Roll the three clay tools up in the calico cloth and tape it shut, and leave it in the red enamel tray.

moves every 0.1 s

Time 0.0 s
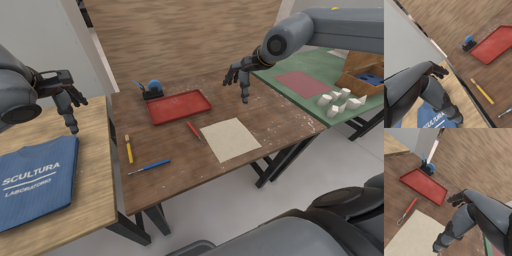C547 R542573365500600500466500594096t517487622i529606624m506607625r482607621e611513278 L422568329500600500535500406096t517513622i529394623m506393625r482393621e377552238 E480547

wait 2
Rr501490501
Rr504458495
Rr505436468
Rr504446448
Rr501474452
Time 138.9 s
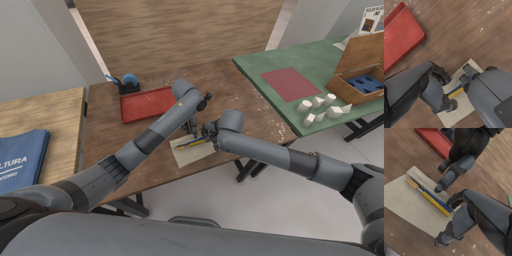C554 R524645339508599485458516589086t517495624i528597624m506598624r487541567e605587272 L504639345523577440528436429049t517486623i527420625m506420625r487460566e443605287 E506554

L501497497
L500497497
L500498497
L501498497
L502499496
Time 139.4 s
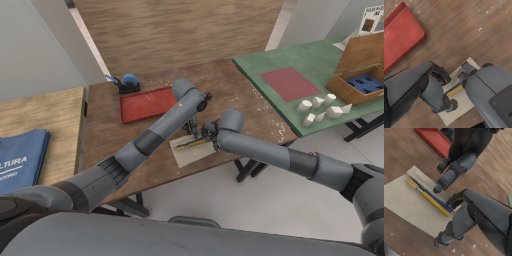C554 R524645339508599485458516589086t517495624i528597624m506598624r487541567e605587272 L504638343523577440529436429049t517486623i527420625m506420625r487460566e443605286 E506554

L501499496
L501500497
L502501497
hold
hold
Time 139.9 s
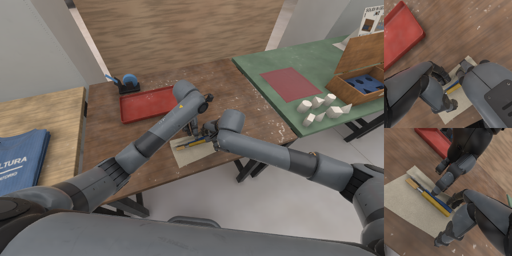C554 R524645339508599485458516589086t517495624i528597624m506598624r487541567e605587272 L505638342523577440529436429049t517486623i527420625m506420625r487460566e443606285 E506554

L500500500
hold
R500499500
R502493500 L500502499
R505487500 L500503499
R508485500500499500500 L500503498
R510486500 L500502498501500500500
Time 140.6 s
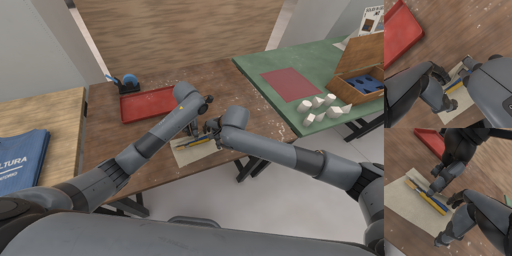C554 R526640339508599486458516589086t517495624i528597624m506598624r487541567e607584272 L505640341523577440528436429049t517486623i527420625m506420625r487460566e443606285 E506554

R514486502501497501500 L500501498502500500500
R517488503503494502500 L500501497
R520490503503492502500 L501501496501500501500
R520491503503492502500 L502501496501500501500
R521492504503493503500 L502501496502500501500
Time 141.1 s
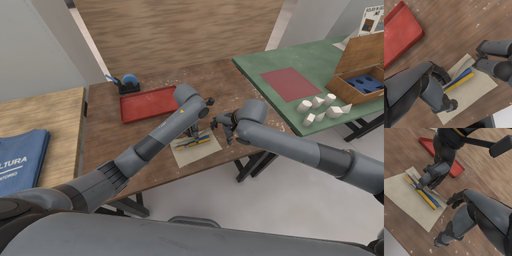C554 R536634341505600492447510584086t517495624i528597624m506598624r487541567e614577267 L505640340523579442529438427049t517486623i527420625m506420625r487460566e442607283 E506554

R522493504503493503500 L501501496502500501500
R521493503503493502500 L501500496503500501500
R521494503503493502500e513481490 L501500496504500501500
R520495504503493502500 L501500495504500502500
R518495504503494502500 L501500494504500502500
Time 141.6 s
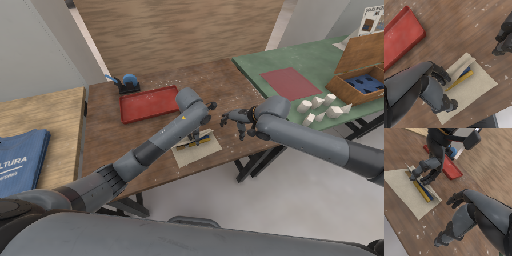C554 R547631343502600498436503577086t517495624i528597624m506598624r487541567e622568261 L506640338520583448531444423049t517486623i527420625m506420625r487460566e441608281 E506554

R516496504502494502500 L502500493505500502500
R515497504502495501500 L502501492505500502500
R509498502 L502501493505500501500
R503500500 L502501493504500501500
R500500500500500500500 L502501494504500502500
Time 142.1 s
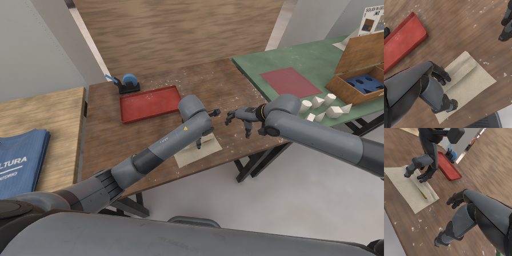C554 R552630345500600501431500573086t517495624i528597624m506598624r487541567e624564259 L507641334518588456532452418049t517486623i527420625m506420625r487460566e439610278 E506554

L503501494505500502500
L502502493505500502500
L501502493504500502500
L500501496503500501500
R500500500
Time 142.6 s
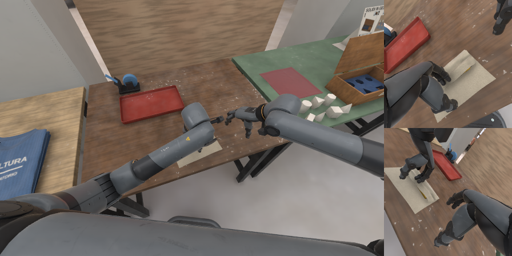C554 R552630345500600501431500573086t517495624i528597624m506598624r487541567e624564259 L508642331515591463534460415049t517486623i527420625m506420625r487460566e438611276 E506554

hold
L500500500
Lt500497500i500503500m500503500
L501499499503500502500t500491500i499508500m500508500
L502497499507500503500t500488501i499512500m500512500
L504497500509500504500t500489501i499513500m500512500
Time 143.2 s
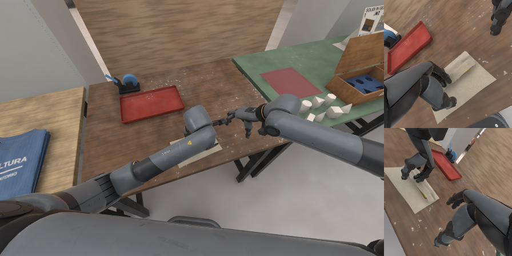C554 R552630345500600501431500573086t517495624i528597624m506598624r487541567e624564258 L508641331512594469535466412032t517477624i526429625m506429625r487460566e437611276 E506554

L505499500510500504500t500490500i499513500m500512500
L505502500511500504500t500489500i499506500m500511500
L505503499512500504500t500496500i499507500m500505500
L504504499512500505500t500496500m500505500
L504504499512500505500t500498499i500503499m500502499
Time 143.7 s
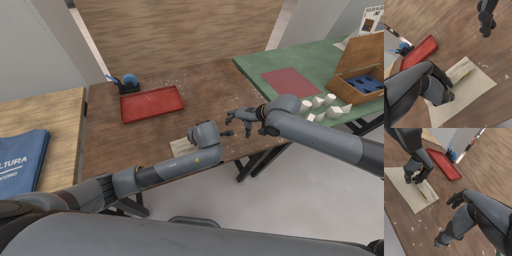C554 R552630345500600501431500573086t517495624i528597624m506598624r487541567e624564259 L511643332504599490537489408010t517467624i525441625m506441625r487460566e437611276 E506554

L504504499512500504500t501492497i500504498m500505498r500500499e498498503
L504505499512500504500t500498499i500501499m500501499r500500501
L503505498511500504500t500496499i500502500m500502500r500500499
L503505498510500504500t500493498i500504499m500503499r500500497
L502505498509500504500t501489497i499506498m500505498r500500497
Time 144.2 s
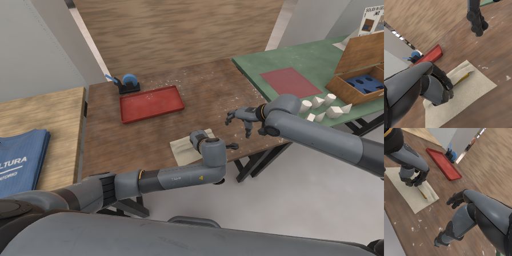C554 R552630345500600501431500573086t517495624i528597624m506598624r487541567e624564259 L512645332496599511537512408000t517459621i524445623m506445623r487460564e437610277 E506554

L501504498508500503500t501492497r500500497
L500502499505500502500t499507503i500496502m500496502r500500503
hold
hold
Lt500503501i500499500
L500501500
